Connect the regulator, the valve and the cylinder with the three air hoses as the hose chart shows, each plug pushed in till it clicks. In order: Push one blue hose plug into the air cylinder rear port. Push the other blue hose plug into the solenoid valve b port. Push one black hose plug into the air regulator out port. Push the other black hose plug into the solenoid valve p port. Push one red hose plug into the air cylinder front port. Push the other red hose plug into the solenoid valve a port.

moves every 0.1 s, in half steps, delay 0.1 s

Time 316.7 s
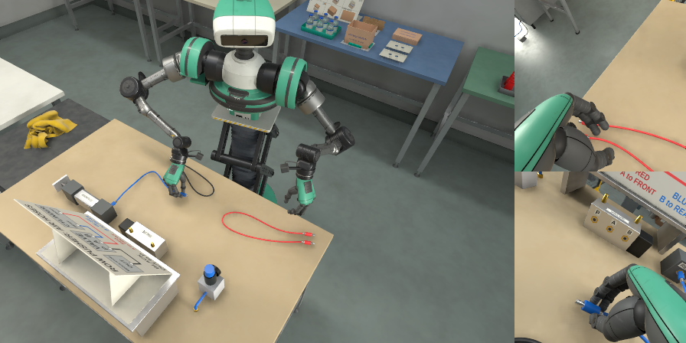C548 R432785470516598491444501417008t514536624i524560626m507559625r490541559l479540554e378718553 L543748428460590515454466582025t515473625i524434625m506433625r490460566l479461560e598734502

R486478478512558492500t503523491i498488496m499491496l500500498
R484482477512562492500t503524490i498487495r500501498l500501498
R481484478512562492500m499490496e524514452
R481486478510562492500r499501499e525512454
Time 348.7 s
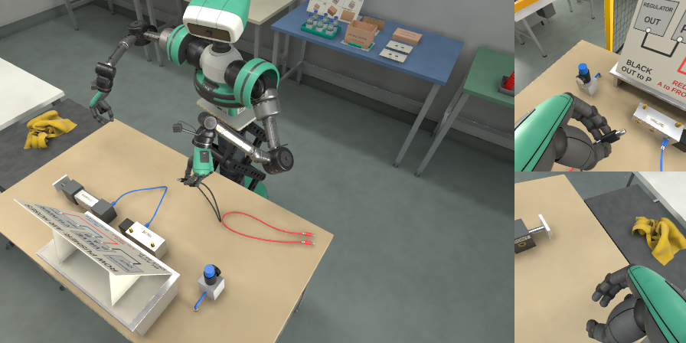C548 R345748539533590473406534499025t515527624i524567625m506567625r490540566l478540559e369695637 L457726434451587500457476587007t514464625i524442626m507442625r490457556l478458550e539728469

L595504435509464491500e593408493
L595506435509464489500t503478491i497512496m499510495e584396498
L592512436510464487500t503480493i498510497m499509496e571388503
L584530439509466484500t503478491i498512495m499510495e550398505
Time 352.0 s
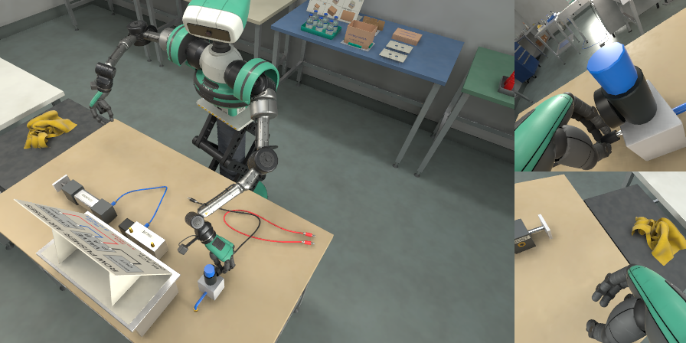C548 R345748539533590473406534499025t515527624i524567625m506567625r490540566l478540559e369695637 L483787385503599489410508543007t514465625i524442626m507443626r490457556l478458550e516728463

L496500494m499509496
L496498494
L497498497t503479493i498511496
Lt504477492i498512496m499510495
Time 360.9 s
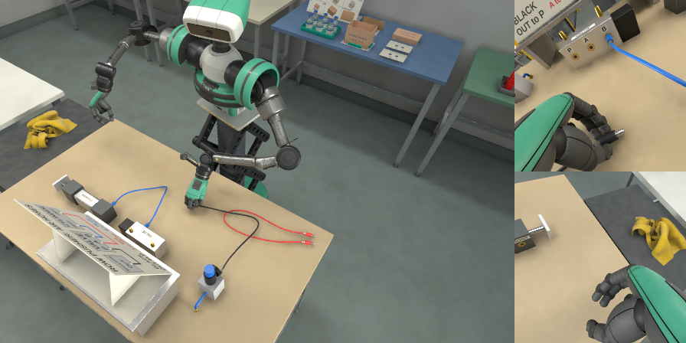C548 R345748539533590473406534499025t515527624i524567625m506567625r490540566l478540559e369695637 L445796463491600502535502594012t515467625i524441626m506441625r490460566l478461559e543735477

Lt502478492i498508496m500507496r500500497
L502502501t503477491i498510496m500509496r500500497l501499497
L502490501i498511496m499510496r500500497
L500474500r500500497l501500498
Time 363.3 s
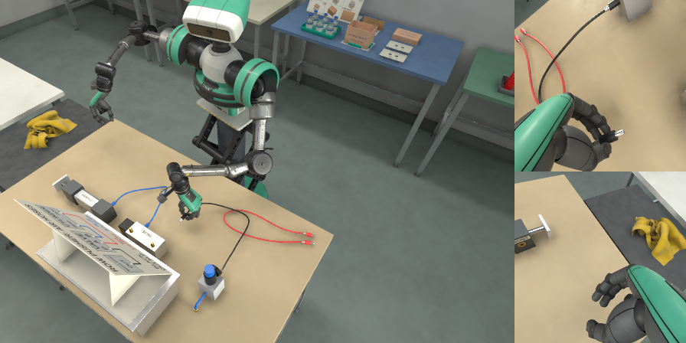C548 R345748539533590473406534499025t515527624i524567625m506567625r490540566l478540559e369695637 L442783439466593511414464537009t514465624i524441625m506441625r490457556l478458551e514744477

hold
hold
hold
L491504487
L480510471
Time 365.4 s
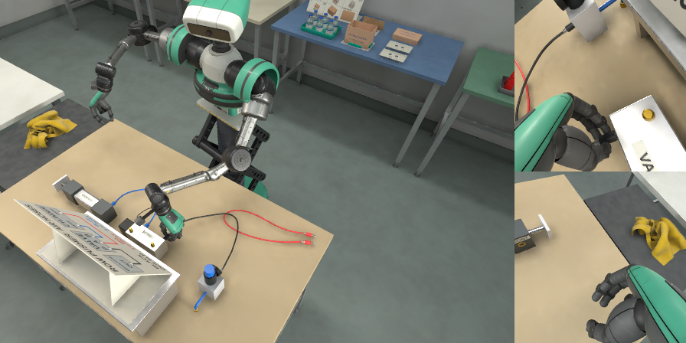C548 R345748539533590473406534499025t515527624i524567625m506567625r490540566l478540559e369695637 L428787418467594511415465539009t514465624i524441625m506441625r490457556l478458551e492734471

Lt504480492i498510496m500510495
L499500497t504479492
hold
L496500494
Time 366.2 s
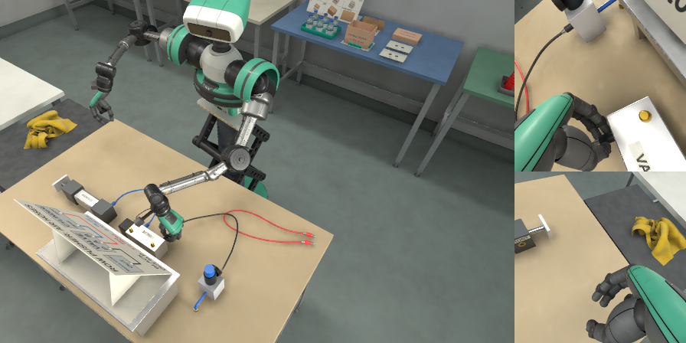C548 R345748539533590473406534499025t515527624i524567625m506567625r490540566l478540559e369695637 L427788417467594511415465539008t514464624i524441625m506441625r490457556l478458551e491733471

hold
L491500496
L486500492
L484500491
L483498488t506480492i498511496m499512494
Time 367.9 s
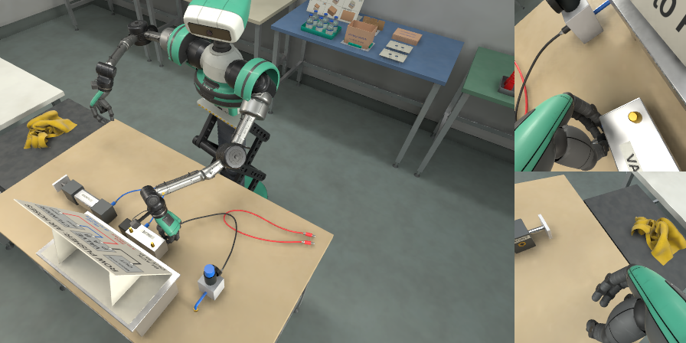C548 R345748540533590473406534499025t515527624i524567625m506567625r490540566l478540559e369695637 L426787415467594511414466538008t512461623i524438626m505438626r490457556l478458551e487730471

hold
L492496490
L496498494
L500498496
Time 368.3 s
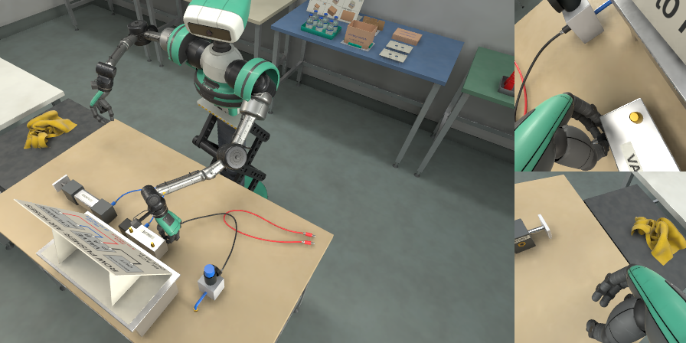C548 R345748540533590473406534499025t515527624i524567625m506567625r490540566l478540559e369695637 L426787416467594511414465538008t513461623i524439626m505438626r490457556l478458551e488731471

L503498499499502502500t503486494i498510497m500509496
L503498499t501495498i499503499m500503499
Lt499500500i500499500m500499500
Lt499500500i500498500m500498500
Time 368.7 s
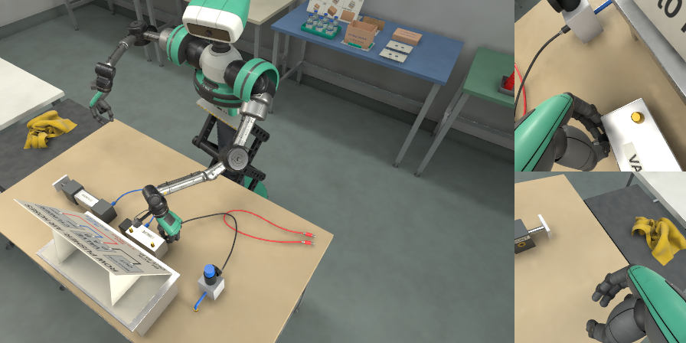C548 R344748539533590473406534499025t515527624i524567625m506567625r490540566l478540559e369695637 L426787416466593511415465539010t513463624i524438626m505438626r490457556l478458551e490732471

Lt500501500i500498500m500497500
Lt500501500i500497500m500497500
Lt500506500i500496500m500495500r500501501l500501501
Lt501507500i500498500m500498500r500501502
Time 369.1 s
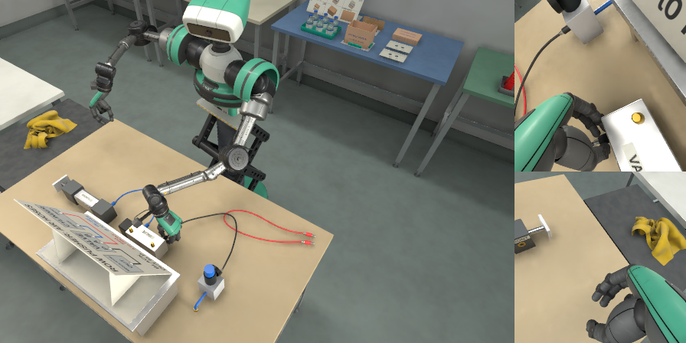C548 R345748539533590473406534499025t515527624i524567625m506567625r490540566l478540559e369695637 L426787415466593511415465539017t512466624i524435626m505434626r490457556l478459551e490732471

Lt502506501m501500500r500502506l501502505
Lr500501504l501501504
L502496501t501502500
L504482502t501501500r500502503l500500502
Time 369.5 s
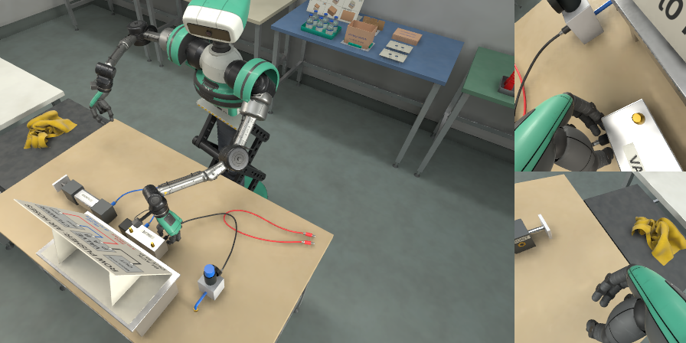C548 R345748539533590473406534499025t515527624i524567625m506567625r490540566l478540559e369695637 L426787415466593511415465539023t514472625i524434626m506434626r490459561l479460555e490732471

L511464505i500499500m500499500r500502503e518496489
L523450517r500501503l500500502
L534446533l500500502
L539452544r500499501
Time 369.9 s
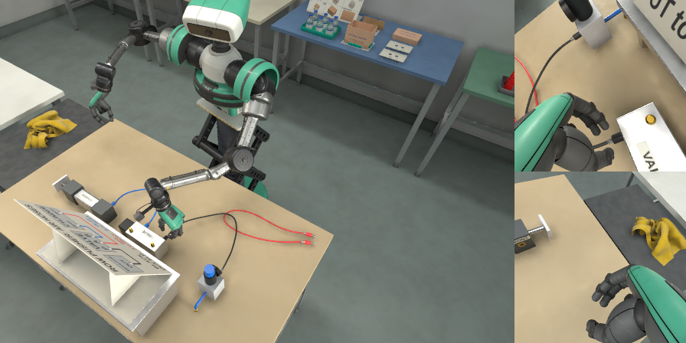C548 R345748539533590473406534499025t515527624i524567625m506567625r490540566l478540559e369695637 L431777419466593510415465539025t515473625i524433626m506433626r490461564l478460558e497733469

L539458546r500499501e553510493
L531470538r500499501l501500501e553490480
L523480528e541478477
L513490515r500500501e522484486
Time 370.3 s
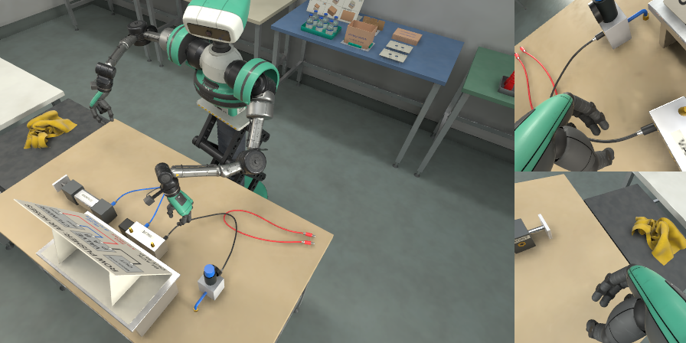C548 R345748539533590473406534499025t515527624i524567625m506567625r490540566l478540559e369695637 L438770428466594510415465539025t515473625i524433626m506433626r490460566l479460559e508733467

Le505492494
hold
hold
R509508484498490504500 L513488499499514502500e526490490
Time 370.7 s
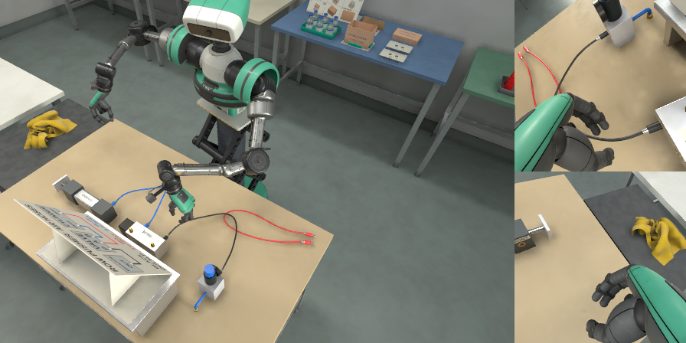C548 R345748539533590473406534499025t515527624i524567625m506567625r490540566l478540559e369695637 L438770428466593510415465539025t515473625i524433626m506433626r490460566l479460559e509732466

R522520466496476509500 L530476501496528505500e562474480
R535530446496464514500 L549464502494544508500e595454475
R544538432494456517500 L562454504492556512500e613448483
R547544425494450519500 L569450503492562512500e622446498
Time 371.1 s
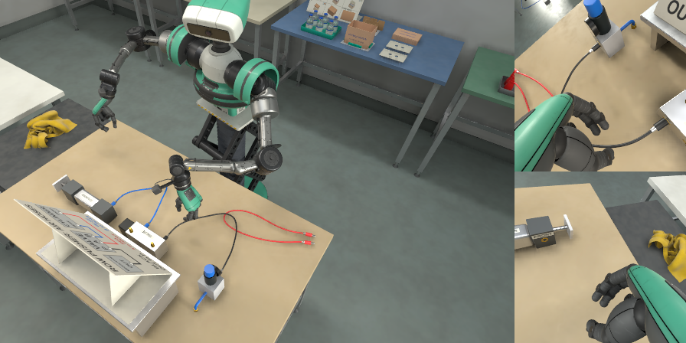C548 R351754528531593478407525474025t515527624i524567625m506567625r490540566l478540559e367704631 L447763429465592516433463565025t515473625i524433626m506433626r490460566l479460559e528723462

R550546422492448518500 L569448503492564512500e621436508
R549546419489446519500 L567448502492564512500e617424518
R549548421486446518500 L562452504493560510500e608416524
R550548422485446515500 L549460502496548509500e583416524
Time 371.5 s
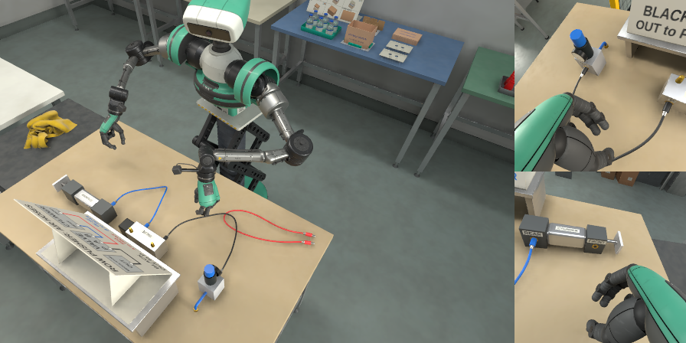C548 R362765511526595483423510437025t515527624i524567625m506567625r490540566l478540559e367716621 L462752430468591526473465590025t515473625i524433626m506433626r490460566l479460559e553708466

R548548423483446514500 L534470502497534507500e556426521
R544546426483450512500 L518482499498518504500
R541544433484454510500
R533534447485464509500
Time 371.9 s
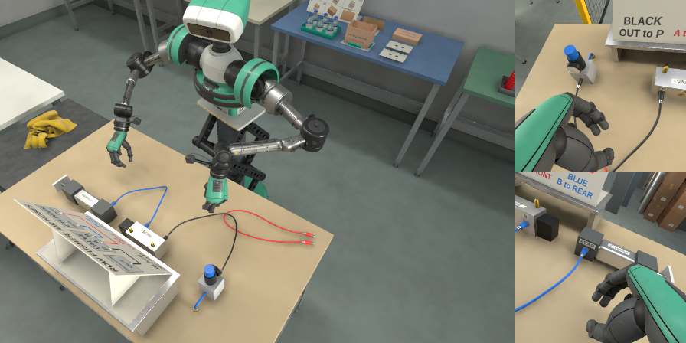C548 R372775496524595482452496412025t515527624i524567625m506567625r490540566l478540559e369726611 L467748431470591530490466593025t515473625i524433626m506433626r490460566l479460559e560697469

R522522462489474506500
R511512481494486504500
hold
hold
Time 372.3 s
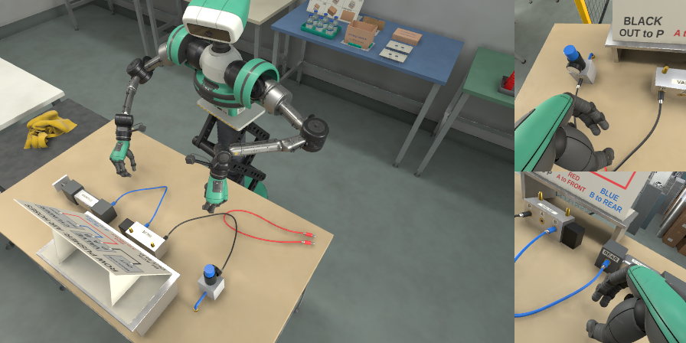C548 R376778490523595480463490407025t515527624i524567625m506567625r490540566l478540559e369728607 L467748431469590530489466593025t515473625i524433626m506433626r490460566l479460559e560698469

hold
hold
hold
B500501500
B499503501
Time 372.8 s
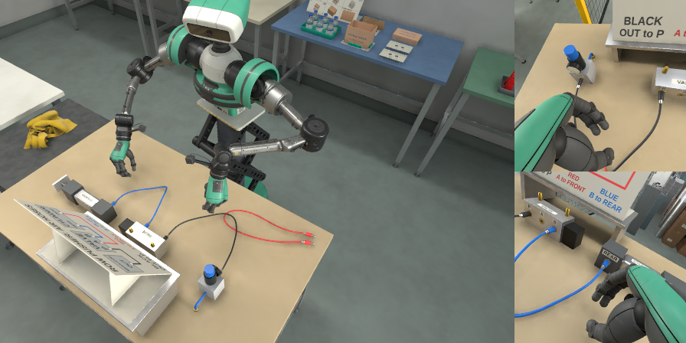C548 R376778490523595480463490408025t515527624i524567625m506567625r490540566l478540559e370728607 L467748431469590530489466593025t515473625i524433626m506433626r490460566l479460559e560698469

L500500500 B498507502
R503498499 B497511503
B495515504
B494518505
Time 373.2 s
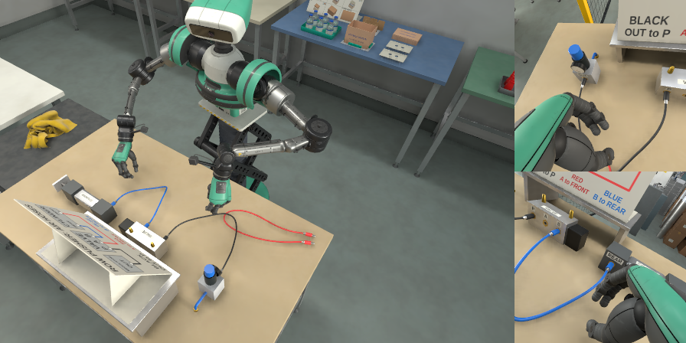C548 R380778487524595480464490407025t515527624i524567625m506567625r490540566l478540559e374728605 L472748429469590529488466593025t515473625i524433626m506433626r490460566l479460559e565698468

B493521506
B492524507
B491528508
B490531509
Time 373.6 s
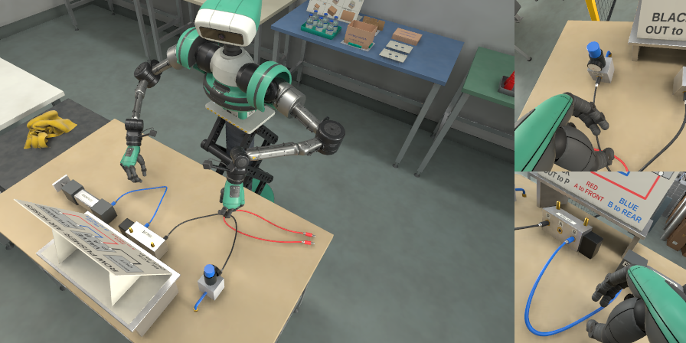C548 R392778481524595480466490407025t515527624i524567625m506567625r490540566l478540559e383728598 L485748424469591529486466593025t515473625i524433626m506433626r490460566l479460559e578698465

B489534510
B488537510
B487539511
B486541512
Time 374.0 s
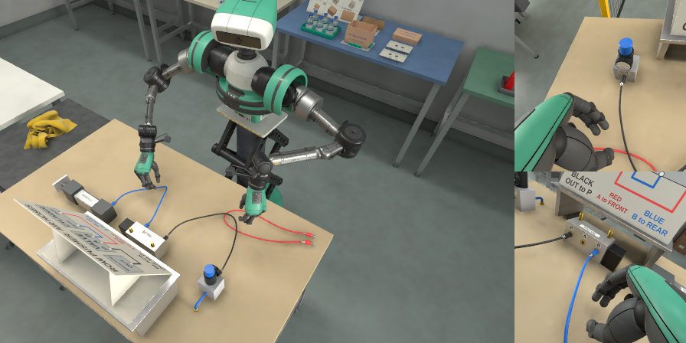C548 R411778472525595481469490406025t515527624i524567625m506567625r490540566l478540559e398728589 L505748418468590528483466592025t515473625i524433626m506433626r490460566l479460559e596698462

B485543513
B485545513
B485547513
B484548513
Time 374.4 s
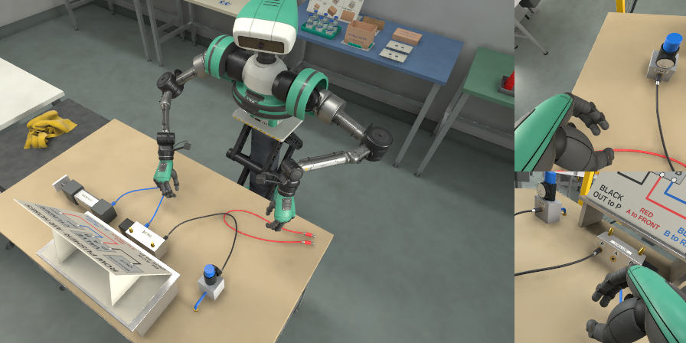C548 R434778462525595482473490404025t515527624i524567625m506567625r490540566l478540559e416728577 L530748411467590526480466592025t515473625i524433626m506433626r490460566l479460559e620698459

B483549514
B483550515
B484550514
B484550514
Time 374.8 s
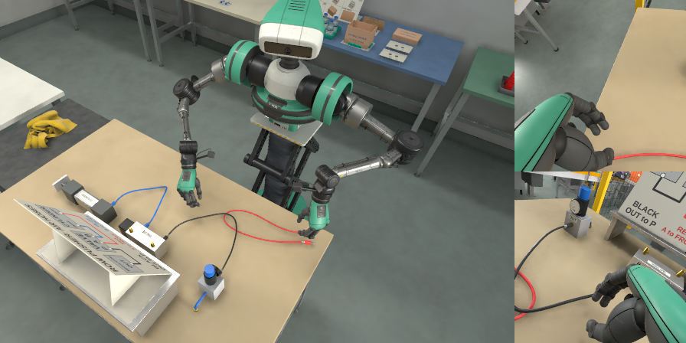C548 R460778451526595483477490403025t515527624i524567625m506567625r490540566l478540559e437728566 L559748405465590525476466591025t515473625i524433626m506433626r490460566l479460559e645698456

B483550515
B483550514
B484549514
B484548514
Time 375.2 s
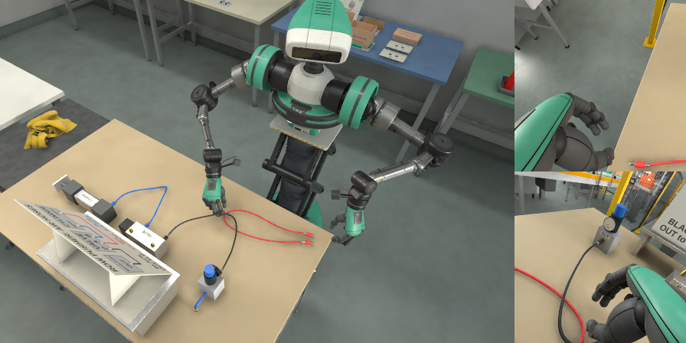C548 R486778442527595485481490402025t515527624i524567625m506567625r490540566l478540559e458728555 L587748400464590523472466590025t515473625i524433626m506433626r490460566l479460559e671698455

B484547514
B485546513
B486544512
B486542512
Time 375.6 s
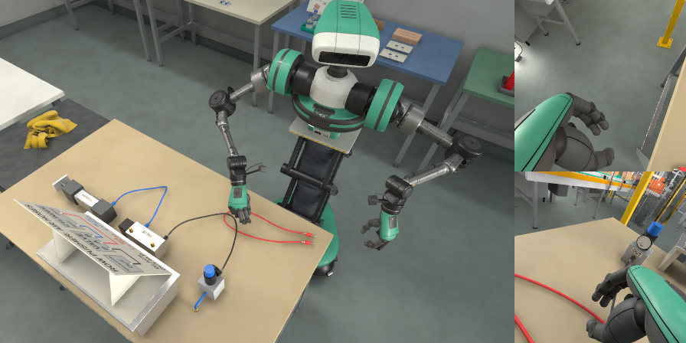C548 R511778434527595486485490402025t515527624i524567625m506567625r490540566l478540559e478728547 L613748396463590522468466588025t515473625i524433626m506433626r490460566l479460559e695698455

B487540512
B488538511
B488535510
B489532509
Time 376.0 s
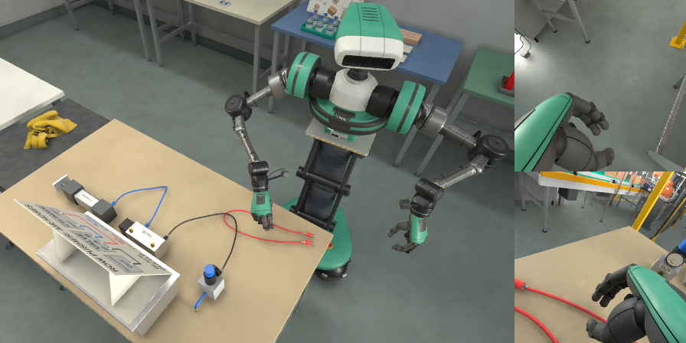C548 R532778428528595487488490401025t515527624i524567625m506567625r490540566l478540559e495728540 L635748394463590521465466587025t515473625i524433626m506433626r490460566l479460559e715698455

B491529508
B492526507
B492522506
B494519505
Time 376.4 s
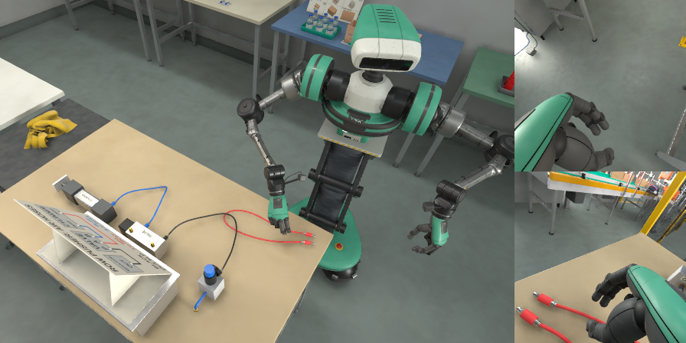C548 R546778425528595487490490401025t515527624i524567625m506567625r490540566l478540559e507728536 L650748393462590520463466586025t515473625i524433626m506433626r490460566l479460559e729698456

B495516505
B496512504
B497508502
hold
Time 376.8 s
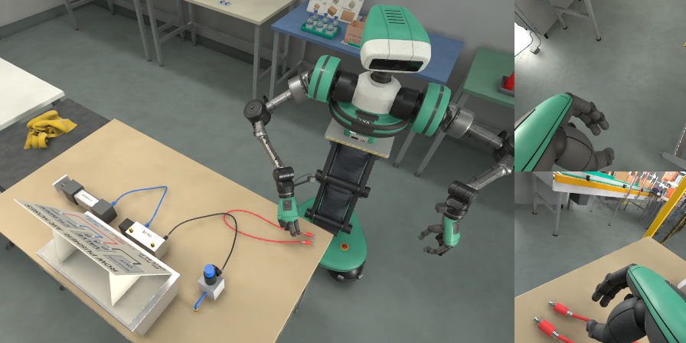C548 R553778423528595488492490401025t515527624i524567625m506567625r490540566l478540559e513728534 L658748393462590520463466586025t515473625i524433626m506433626r490460566l479460559e735698457

hold
hold
hold
hold
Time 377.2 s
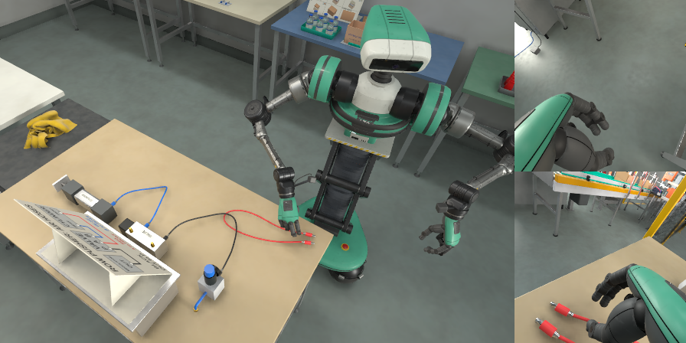C548 R552778423528595488492490401025t515527624i524567625m506567625r490540566l478540559e513728534 L657748393462590519462466586025t515473625i524433626m506433626r490460566l479460559e735698457

hold
R513512495503500503500
R527526488507502508500
R538536484511504509500
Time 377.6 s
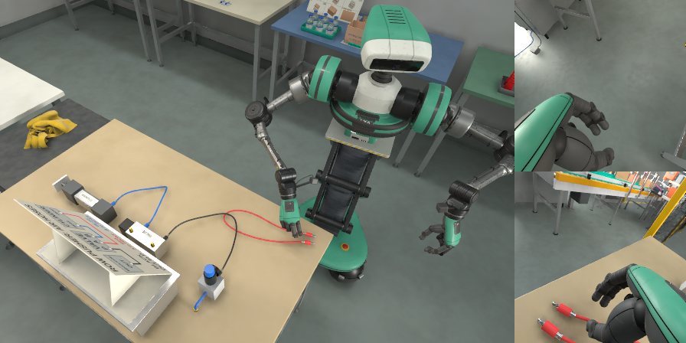C548 R556781422526596490491492401025t515527624i524567625m506567625r490540566l478540559e515730531 L657748393462590519462466586025t515473625i524433626m506433626r490460566l479460559e736698457

R545540483512504512500
R540542485510502511500
R529540489507502508500
R513536495
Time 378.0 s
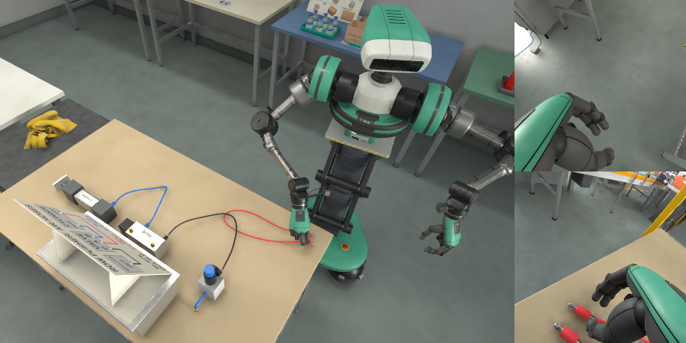C548 R563790419519598497489499401025t515527624i524567625m506567625r490540566l478540559e522736523 L657748393462590520462466586025t515473625i524433626m506433626r490460566l479460559e735698457

R503528499
R499522502
R499516502t500502500i500497500m500497500
Rt500504500i500495500m500495500
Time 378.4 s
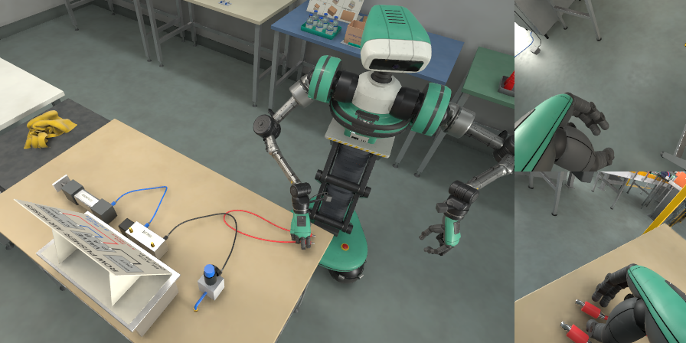C548 R564795419518598497489499401024t515527624i524566625m506566625r490540566l478540559e523738523 L657748393462590519462466586025t515473625i524433626m506433626r490460566l479460559e735698457

R501504503502500501500t500504500i500495500m500495500
R501504503t500504500i500495500m500495500
Rt500504500i500495500m500496500
Rt500504500i500495500m500496500
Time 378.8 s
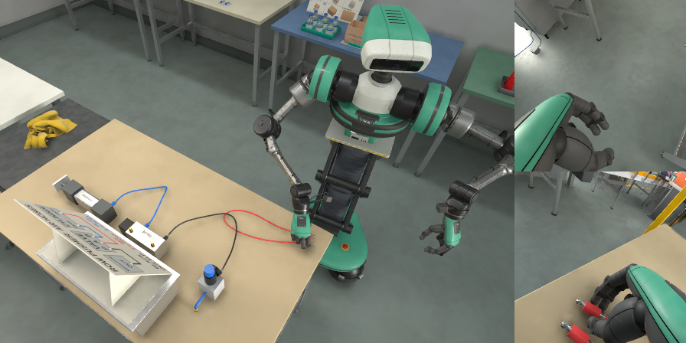C548 R564795419518598497489499401013t515532624i524560626m506560625r490540566l478540559e523738522 L657748393462590519462466586025t515473625i524433626m506433626r490460566l479460559e735698457

Rt500499500i500494500m500496501
Rt500501500i500498500m500501501
Rt501510497i499496498m500498499r500500499l501500499
Rt502520494i498493497m499495497r500500497l501500497
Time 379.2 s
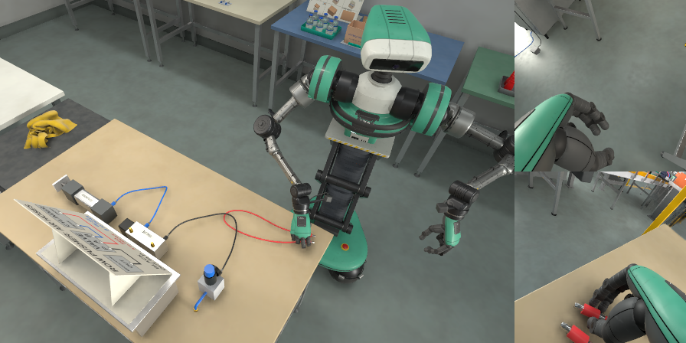C548 R564795419518598497489499401011t515532624i524557626m507558625r490540566l479540559e523738522 L657748393462590519462466586025t515473625i524433626m506433626r490460566l479460559e735698457

R499502502t503524491i498490495m499491495
R499490502t503521492i498489496r500500497l500500497
R500472500t503521492i498487495m500490496r500500497
R504450502500506500500l501500498
